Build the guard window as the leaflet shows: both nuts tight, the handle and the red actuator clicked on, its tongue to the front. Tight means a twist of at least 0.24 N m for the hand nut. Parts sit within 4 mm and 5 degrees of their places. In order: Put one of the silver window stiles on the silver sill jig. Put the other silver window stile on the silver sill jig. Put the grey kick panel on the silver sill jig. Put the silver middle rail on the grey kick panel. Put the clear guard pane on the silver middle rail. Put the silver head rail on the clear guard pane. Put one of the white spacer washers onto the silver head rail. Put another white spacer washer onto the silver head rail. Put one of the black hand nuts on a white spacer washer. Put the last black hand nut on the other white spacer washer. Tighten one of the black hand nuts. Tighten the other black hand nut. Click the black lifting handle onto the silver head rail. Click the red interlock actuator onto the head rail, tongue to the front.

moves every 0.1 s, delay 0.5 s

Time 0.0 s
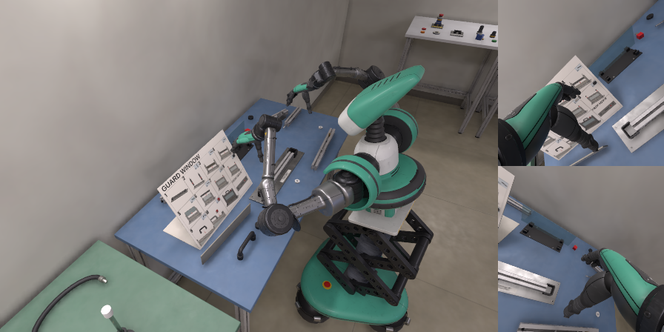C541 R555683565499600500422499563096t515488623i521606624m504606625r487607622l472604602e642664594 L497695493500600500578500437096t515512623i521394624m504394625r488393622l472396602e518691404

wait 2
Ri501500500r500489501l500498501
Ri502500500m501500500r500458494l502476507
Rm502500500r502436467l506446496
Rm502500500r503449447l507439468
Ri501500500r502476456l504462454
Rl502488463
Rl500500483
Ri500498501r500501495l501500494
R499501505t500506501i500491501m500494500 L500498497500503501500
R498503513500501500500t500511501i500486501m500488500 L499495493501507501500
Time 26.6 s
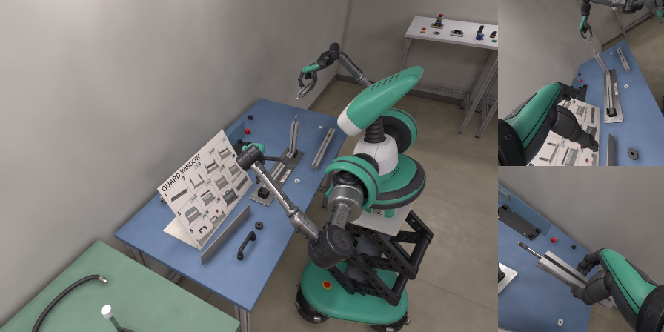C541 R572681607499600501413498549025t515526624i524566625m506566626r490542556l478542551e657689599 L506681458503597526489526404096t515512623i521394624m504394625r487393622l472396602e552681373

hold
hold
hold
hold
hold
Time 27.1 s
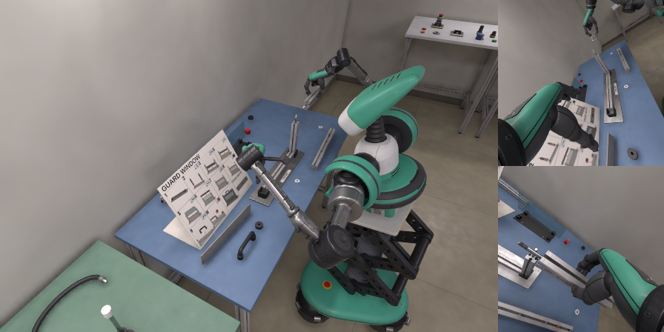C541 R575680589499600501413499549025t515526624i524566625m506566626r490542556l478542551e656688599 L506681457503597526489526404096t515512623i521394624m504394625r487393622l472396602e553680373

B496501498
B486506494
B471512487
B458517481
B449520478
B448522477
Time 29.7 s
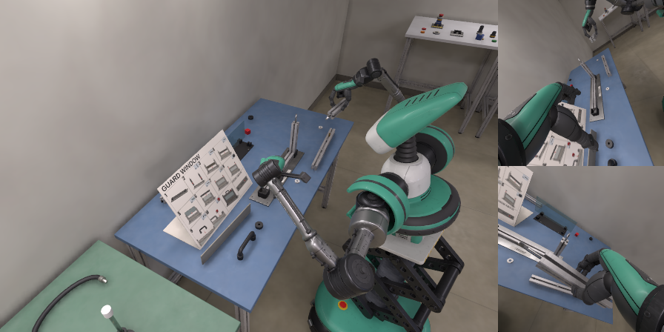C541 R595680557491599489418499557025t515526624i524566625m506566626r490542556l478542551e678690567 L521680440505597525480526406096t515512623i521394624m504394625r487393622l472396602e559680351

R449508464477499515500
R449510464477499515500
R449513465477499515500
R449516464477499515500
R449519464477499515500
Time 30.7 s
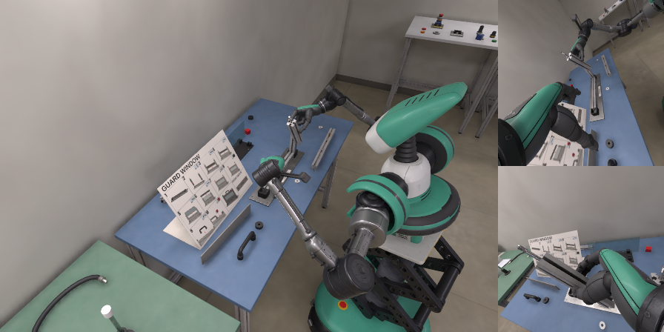C541 R541686520455548424414500551025t515526625i523565625m507566625r490543556l478542551e650718557 L521681440505597525480526406096t515512623i521394624m504394625r487393622l472396602e559680351

R477551484490500506500t503518495m499491497
R487542490494501504500
R494529496497501502500
R499514498
R500505500
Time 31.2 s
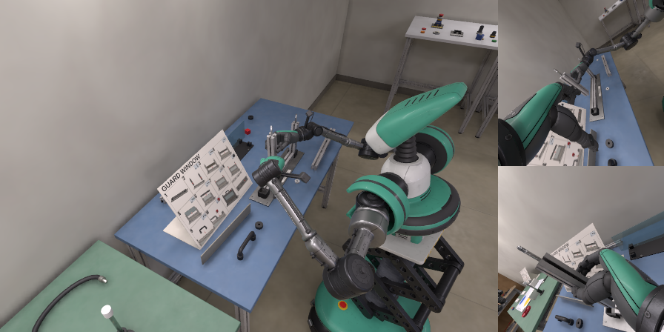C541 R519702504451509413413500549025t514526625i523565625m507566625r490543556l478542551e640736540 L521681440505597525480526406096t515512623i521394624m504394625r487393622l472396602e559680351

hold
hold
R501502500499500500500
R501505500498499501500
R501507499
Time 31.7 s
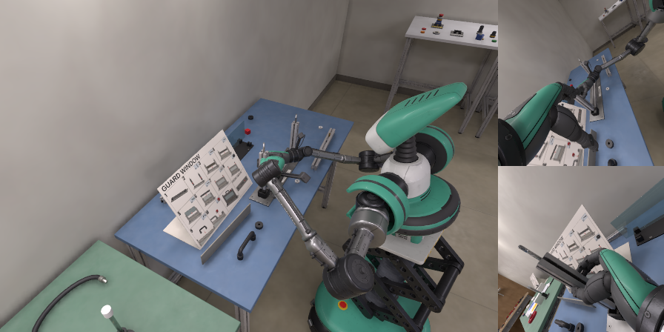C541 R514717500451500413413500549025t515526624i523566625m506566625r490543556l478542551e640741534 L521681440505597525480526406096t515512623i521394624m504394625r487393622l472396602e559680351

R500507499499499501500
R500504499499499501500
hold
hold
hold
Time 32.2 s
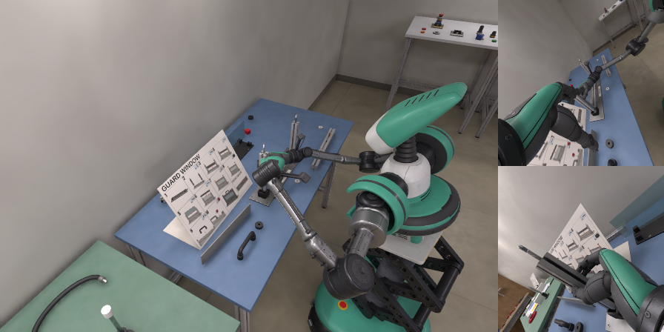C541 R514719500451498413413500549025t515526624i523566625m506566625r490543556l478542551e641742533 L521681440505597525480526406096t515512623i521394624m504394625r487393622l472396602e559680351

R501500500
R501501500501500500500
R501502500
R501503500
R501505500
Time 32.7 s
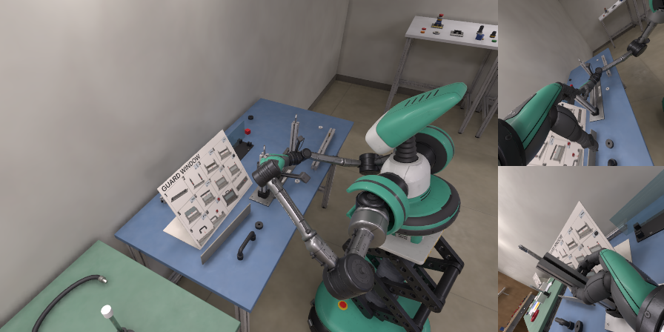C541 R514720500452497412412500548025t515526624i523566625m506566625r490543556l478542551e640743532 L521681440505597525480526406096t515512623i521394624m504394625r487393622l472396602e559680351

R500505499
hold
R500500500
hold
hold
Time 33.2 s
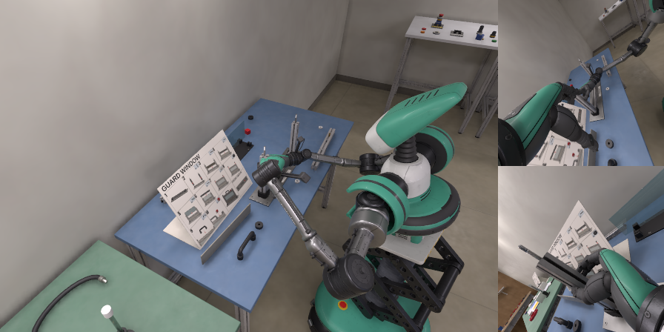C541 R514722500452498412412499548025t515526624i523566625m506566625r490543556l478542551e641744531 L521681440505597525480526406096t515512623i521394624m504394625r487393622l472396602e559680351

hold
hold
hold
R501498499
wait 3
R501503500
R501507500
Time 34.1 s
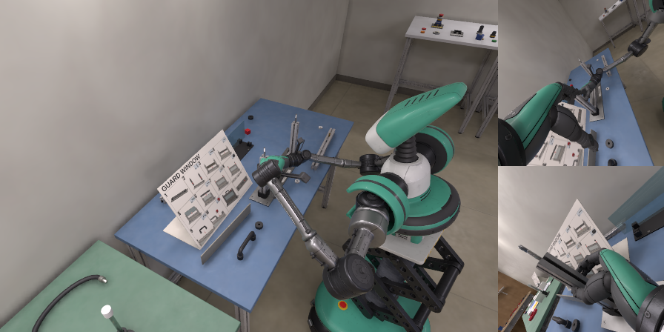C541 R514723500452498412412499548025t515526624i523566625m506566625r490543556l478542551e641744531 L521681440505597525480526406096t515512623i521394624m504394625r487393622l472396602e559680351

R500511500
R500512500499500500500
R500512500
R500509500
R500505500
hold
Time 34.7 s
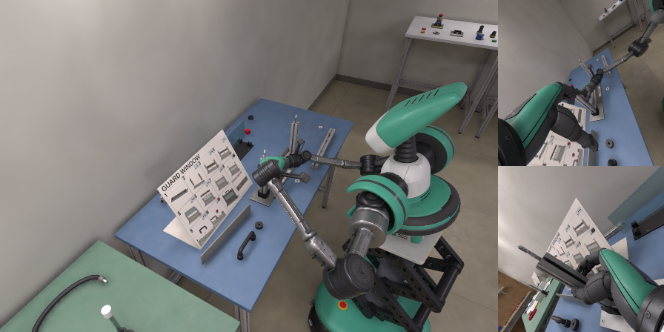C541 R514725500452498412412499548025t515526624i523566625m506566625r490543556l478542551e641745530 L521681440505597525480526406096t515512623i521394624m504394625r487393622l472396602e559680351

Rt501518495i500492498m500492497
hold
hold
hold
Li501500500r500508501l500501501
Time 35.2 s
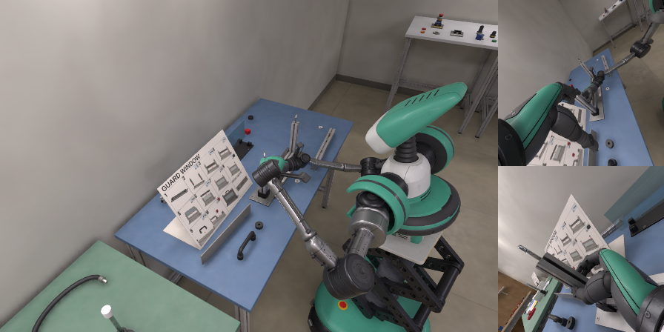C541 R514729500452497412412500548025t516526625i523566625m506566625r490543556l478542551e642747527 L521680440505597525480526406096t515512623i521394624m504394625r487393622l472396602e559680351

Li502500500m501500500r500538496l502520507
Li502500500m502500500r502563471l505552499
Lr502554450l507563471
Lr502527451l505542452
Li501500500r501505472
Ll500500484
Ll501500498
Rt500509498i499496499m500496499 Lt500495501i500509501m500506500r500500499l501500497
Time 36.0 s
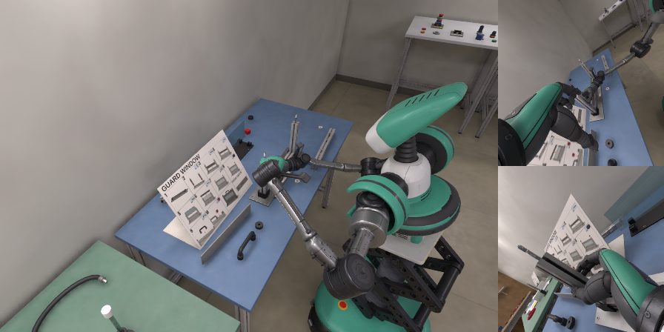C541 R514729500452497412412500548025t516526625i524566625m507566625r490543556l478542551e642747527 L521681440505597525480526406096t515512623i523394624m505394625r488447606l475434608e559680351

Rt499500500i500499500m500499500 Lt500489501i500514501m500511500
Rt500499500i500501500m500501500 Lt500489501i500514500m500512500
Rt500499500i500502500m500502500 Lt500487500i500511500m500512500
Rt500499500i500503500m500502500 Lt500488500i500512500m500512500
Rt500498500i500503500m500503500 Lt500487500i500513500m500512500
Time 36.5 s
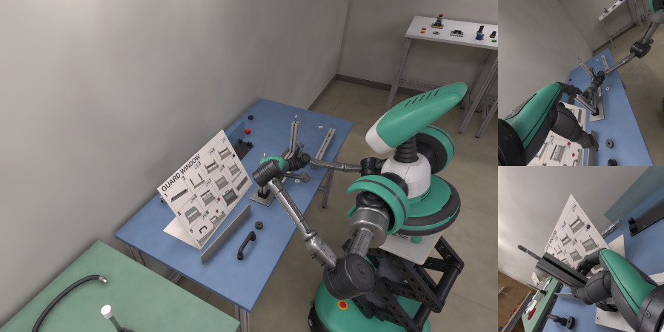C541 R514729500452497412412500548025t516526625i524566626m507566625r490543556l478542551e642747527 L521681440505597525480526406096t515511623i524397625m506395625r490460567l479462562e559680351

Rt500492500i500508500m500508500r500500503l500499503 Lt500487500i500512500m500512500
Rt499491500i500509500m499510500r500499504 Lt500489500i500512500m500512500
Rt499494500r500498507l501498506 Lt500490500i500512500m500512500
Rl500499503 Lt500491500i500505500m500512500
Rr500501503l500500503 Lt500491500i500504500m500505500
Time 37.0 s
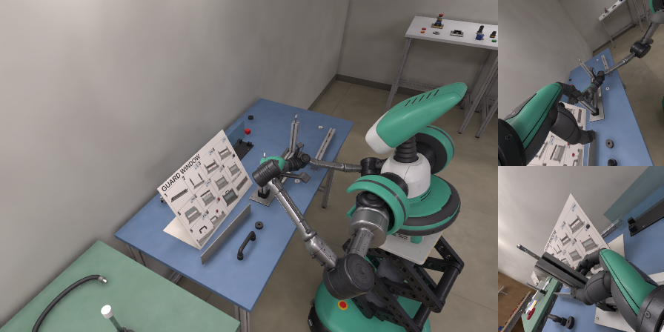C541 R514730500452497412412500548031t516523625i524569626m507569626r490543556l478542551e642747527 L521681440505597525480526406060t515492624i524419625m506415625r490460566l479461560e559680351

Rr500500502l500500502 Lt500497500i500502500m500505500
Rr500500502 Lt500497500
Rr500499503 Lt500498499i500502499m500502499
Rr500499501l501500501 Lt501489498i499506499m500505498r500499498l500499498
Rr500499501 Lt500499500i500501500m500501500r500499500l500499500
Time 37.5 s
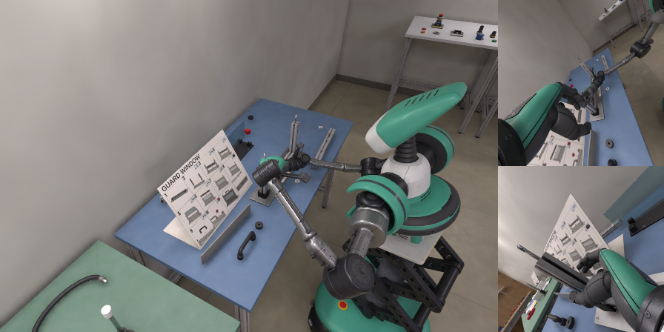C541 R514729500452497412412500548048t515515625i524578626m506578626r490541563l478540556e642747527 L521681440505597525480526406029t515476624i524432625m506432625r490460566l479461560e559680351

R502500503 L497501501500498500500t500494499i500502500m500503500r500500499l500500499
R504500507l500499501 L490504503499494500500t499504501i500497501m501498501r500500501l500500501
R509497513501500499500 L479510507497487500500
R515489518503499499500e513493521 L466517510495480501500
R525478522506497498500 L457522511494474501500m500499500
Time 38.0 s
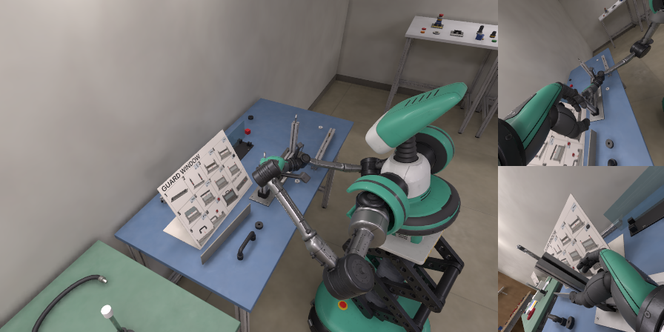C541 R514729500452497412412500548048t515515625i524578626m506578626r490540566l479540559e642747527 L521681440505597525480526406016t516468623i523438625m506437624r490459565l479461559e559680351

R534469523510495497500 L453526509494471500500
R543465524515493496500 L453528506494469500500
R548466525518491496500 L455530502494469500500
R552470525519491496500 L457533499494469499500
R553472525519491496500 L460537497494469498500
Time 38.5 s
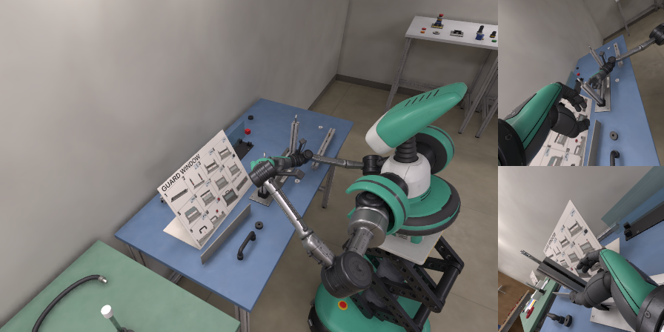C541 R520726506453501412412499547048t515515625i524578626m506578626r490540566l478539560e647744535 L508687443500598520505520402022t515472624i523435626m507435625r490459566l478461559e557679352

R554474525520491496500 L465543496495470498500
R555475526520491497500e533470522 L471548494495472498500
R556477526520491498500e534470518 L478552494496477498500
R556478526521491498500 L484554495497483499500
R556477525521491499500 L490547497498489499500
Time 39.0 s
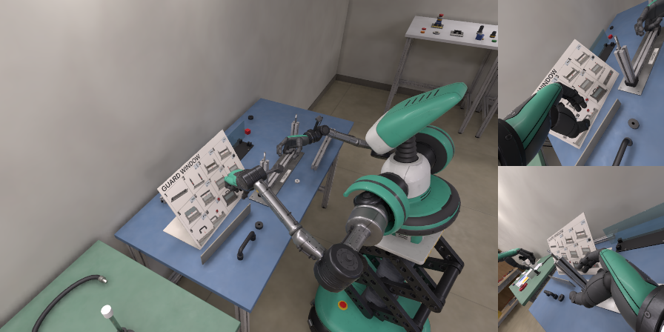C541 R545711519465531411406494535048t515515625i524578626m506578626r490540566l478539560e663732552 L486704443496600508555508417022t515472624i523435626m507435625r490459566l478461559e552677356

R556478524521491500500 L496534498499494500500
R556479525520492500500 L499519499
R557480525520492501500 L500508499
R557480525520492502500 L500502500
R557481525521492502500
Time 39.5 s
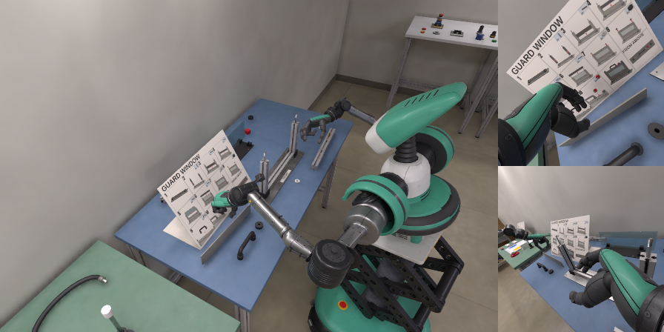C541 R573701532478562425402488519048t515515625i524578626m506579626r490540566l478539560e680718561 L475729441499600500581501441022t515472624i523435626m507435625r490459566l478461559e548679359

R555482524520493502500e544471487
R553484522518494503500e543473483
R550484520517494504500e528495485
R552485521518494504500e510518490
R556484524519494505500e500528493
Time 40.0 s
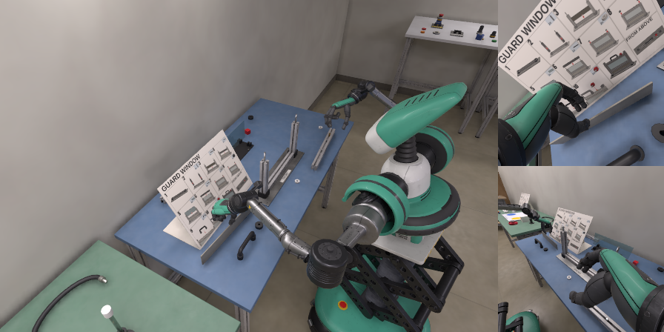C541 R601692545484584449402482502048t515515625i524578626m506579626r490540566l478539560e700706559 L475734441499600500582501443022t515472624i523435626m507435625r490459566l478461559e547679359

R557485525519495505500e498525494
R553486522517495505500
R540490516513496503500
R526494511508497502500e502502498
R512497506e505498498
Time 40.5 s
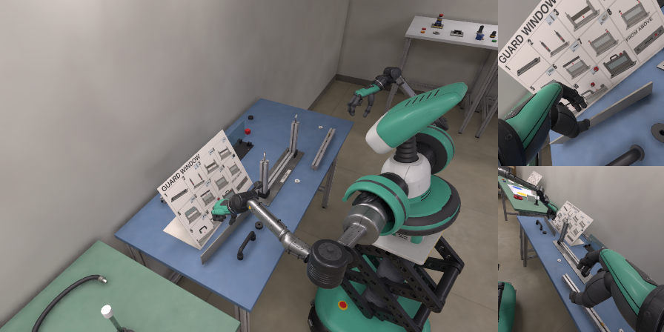C541 R627685557480595477404477487048t515515625i524578626m506579626r490540566l478539560e711706553 L474734441499600500582501443022t515472624i523435626m507435625r490459566l478461559e547679359

R504499502501499500500
hold
hold
hold
hold
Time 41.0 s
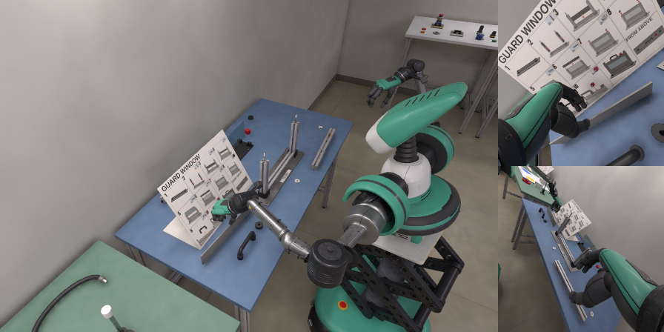C541 R644680565474597494406474477048t515515625i524578626m506579626r490540566l478539560e711712551 L475734441499600500582501443022t515472624i523435626m507435625r490459566l478461559e547679359

L500504499
L501510498
L501518497
L501523498
L500523499
L500520500
L500513500
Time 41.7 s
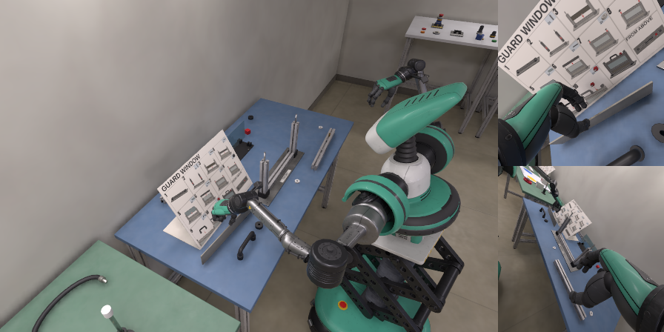C541 R645680565475597494406474476048t515515625i524578626m506579626r490540566l478539560e711712551 L475736440499600500582501443022t515472624i523435626m507435625r490459566l478461559e548679359

L501508499
L500503500
hold
hold
hold
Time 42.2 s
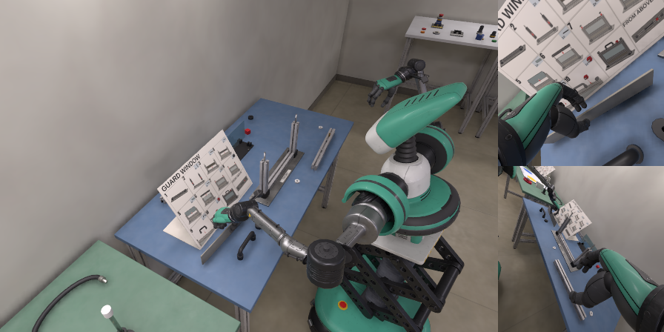C541 R645680565475597494406474477048t515515625i524578626m506579626r490540566l478539560e711712551 L475746440499600500582501442022t515472624i523435626m507435625r490459566l478461559e547680360

hold
hold
L501499499
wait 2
L500499500
L500499500500500499500
hold
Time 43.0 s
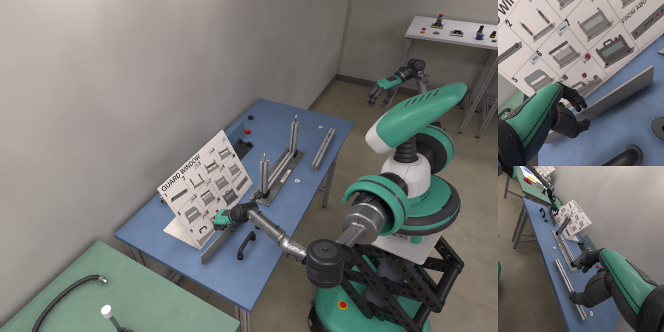C541 R645680565475597494406474477048t515515625i524578626m506579626r490540566l478539560e711712551 L475747440499600500582501443022t515472624i523435626m507435625r490459566l478461559e547680360

Lt500495500i500506500m500504500
hold
Lt500495500i500506499m500505500
Lt500496500i500506499m500505500
Lt500496500i500506500m500505500
Lt500496500i500504500m500505500
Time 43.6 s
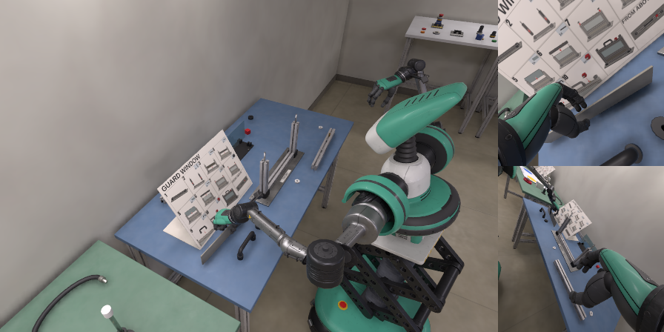C541 R645680565475597494406474477048t515515625i524578626m506579626r490540566l478539560e711712551 L475746440499600500582500443022t515472624i523435626m507435625r490459566l478461559e547680360

Lt500496500i500505500m500505500
Lt500495500i500504500m500505500
Lt500499500i500501500m500503500
Lt502486495i498506497m499505497r500500499l500500499
Lt504472486i497513493m499511492r500500497l500500497
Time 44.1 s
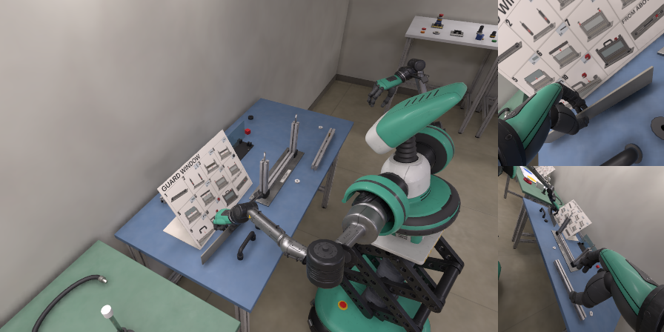C541 R645680565475597494406474477048t515515625i524578626m506579626r490540566l478539560e711712551 L475746440499600500582500443006t515465624i524445626m507443625r490459566l478461559e547680360

Lt505463479i495518490m498516489l501500497
L500498500t505465480m498516490r500500497
L500494500i494518491m497517490r500500497l501499498
L500485499i493517492l501499498
L501473500t505466481m498518490r500500497l500500498
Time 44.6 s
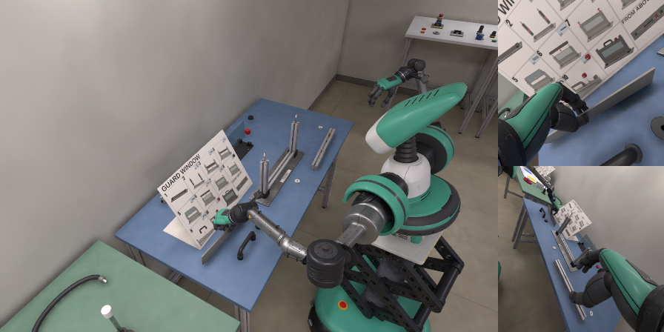C541 R645680565475597494406474477048t515515625i524578626m506579626r490540566l478539560e711712551 L475746440499600500582500443000t515462624i523447625m506447625r490459566l478461559e547680360

L503458501i496520490r500500497l500500498
L504446502e505498496
L506438503r500499497l500499498e503500497
L510436505e499503500
L514436507500499500500
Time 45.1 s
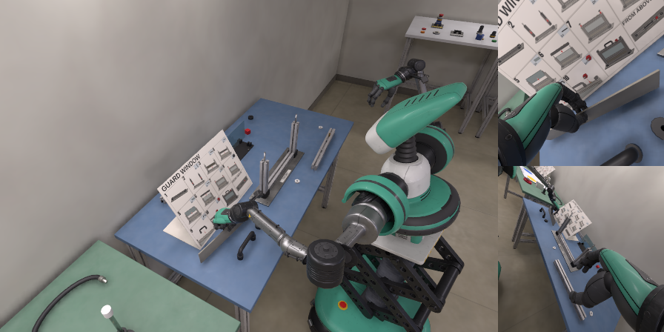C541 R644680565475597494406474477048t515515625i524578626m506579626r490540566l478539560e711712551 L475743440499600500582501443000t515459623i523447625m506447624r490460561l479460555e547679359

L518438510t506467482r500499499l500499499
L522440514
L527443518
L531446522499499500500t505467482m499517490r499499499
L534451527e457527556
